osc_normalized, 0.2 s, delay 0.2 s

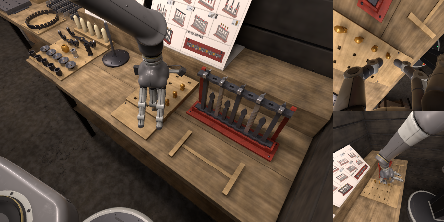R 578 -9 96, -5 -2 -100, -95 -32 6, 29, tips 0 -27 176, 30 124 157, 0 25 178, -30 125 157. Base. Camera 170 -303 668, 52 33 -79, 47 -88 -6

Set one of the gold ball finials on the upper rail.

[0.000, 0.000, 0.000, 0.000, 0.000, 0.000, 0.62, 0.000, 0.000, 0.000, 0.000, 0.000, 0.000, 0.000, 0.000, 0.000, 0.000, 0.000, 0.000, 0.000, 0.000, 0.000]
